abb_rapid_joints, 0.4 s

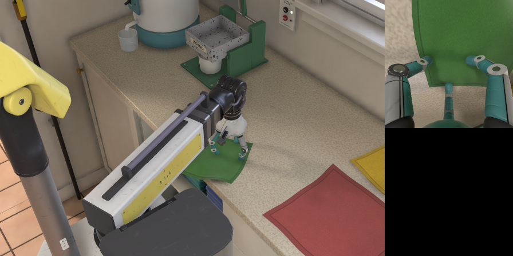R joints 70 25 25 0 -90 -72, 219 -462 915, 1 0 -100, 100 4 1, 74, tips 0 -45 146, 40 23 147, -38 22 146. Torso joints 681. Camera -737 270 2114, 63 -39 -67, -57 -82 -6
MoveAbsJ [70.2,25.3,25.3,0.5,-89.6,-72.4], vmax, fine, tool0;
g_MoveTo 74.2;
Set_thumb [0.0,-44.9,146.4];
Set_index [40.0,22.9,146.7];
Set_middle [-38.4,22.0,146.2];
Set_torso [681.4];

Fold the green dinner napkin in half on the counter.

MoveAbsJ [70.6,27.5,27.5,0.3,-89.2,-69.7], vmax, fine, tool0;
g_MoveTo 73.4;
Set_thumb [0.0,-45.3,146.5];
Set_index [37.1,22.1,147.0];
Set_middle [-38.8,22.1,146.3];
